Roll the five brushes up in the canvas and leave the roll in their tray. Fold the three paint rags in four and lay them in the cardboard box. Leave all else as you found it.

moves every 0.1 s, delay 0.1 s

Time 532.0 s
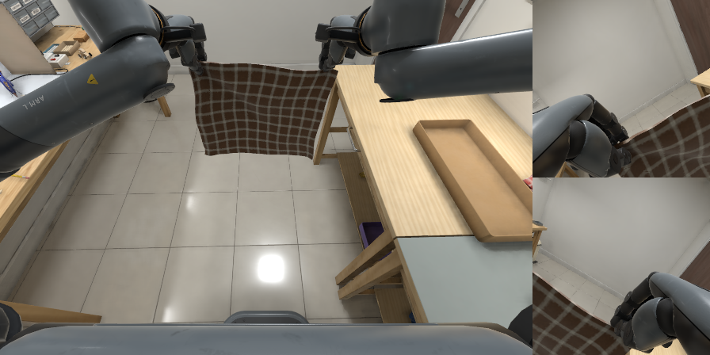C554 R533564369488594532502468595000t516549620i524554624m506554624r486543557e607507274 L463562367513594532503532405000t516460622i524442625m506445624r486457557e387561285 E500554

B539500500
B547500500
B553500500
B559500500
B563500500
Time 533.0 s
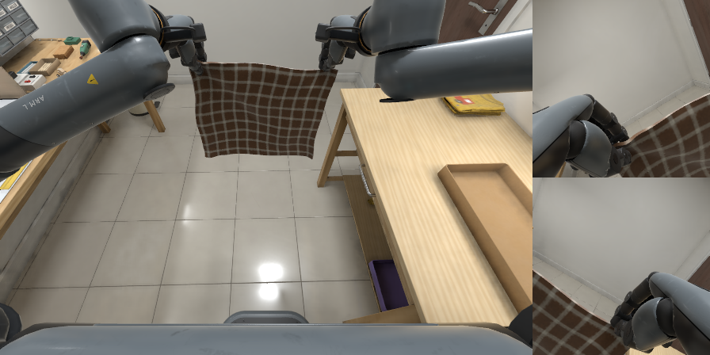C554 R533564368488594531502469595000t516549620i524554624m506554624r486543557e607506273 L463562367513594531503531405000t516460622i524442625m506445624r486457557e387561283 E500554

B564500501
B560500501
B555500500
B550500500
B543500500
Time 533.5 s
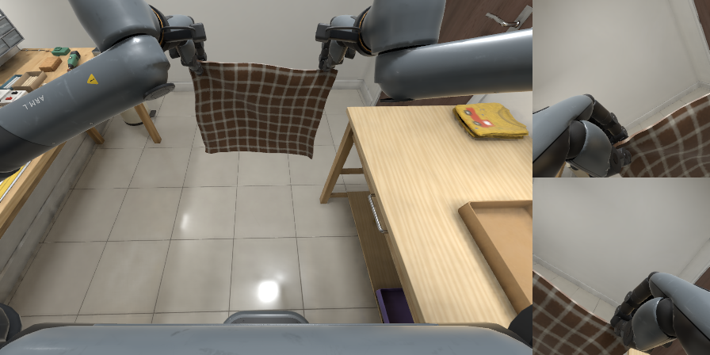C554 R533564368488594531502469595000t516549620i524554624m506554624r486543557e607506273 L463562367513594531503531405000t516460622i524442625m506445624r486457557e387561283 E500554

B535500500
B526500500
B518500500
B509500500
B502500498
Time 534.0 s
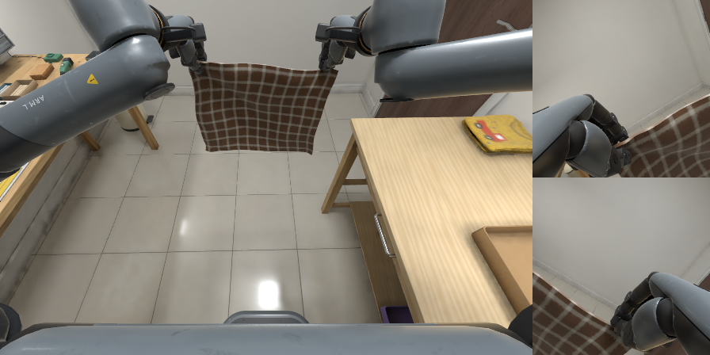C555 R533565368488594531502469595000t516549620i524554624m506554624r486543557e607506272 L463562367513594531503531405000t516460622i524442625m506445624r486457557e387561283 E500554

B499500493
B499500485
B500500477
L502500501 B500500470
R502500501 L502500501 B500500464
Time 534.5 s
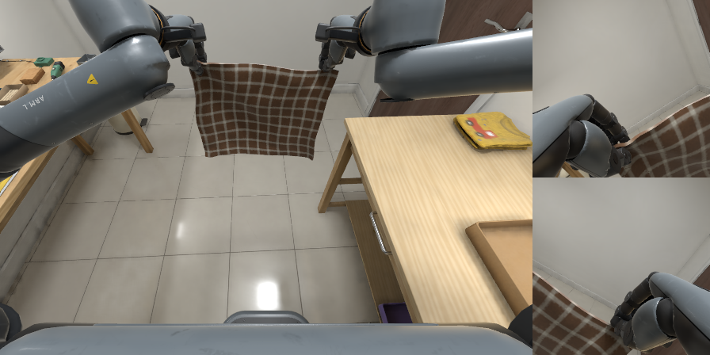C554 R533564368488594531502469595000t516549620i524554624m506554624r486543557e607506273 L463562367514594532503532405000t516460622i524442625m506445624r486457557e388561284 E500554

B500500458
B500500452
B500500446
R501500500 L501500500 B500500441
B500500436
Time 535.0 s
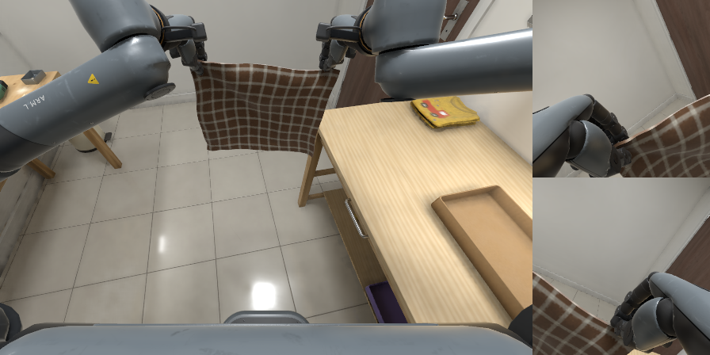C554 R534564368488594531502469595000t516549620i524554624m506554624r486543557e607506273 L463562367513594532503531405000t516460623i524442625m506445624r486457557e388561284 E500554

B500500431
R501500499500501500500 L501499499 B500500427
L501499499 B500500423
B500500420
R501499499 B500500417
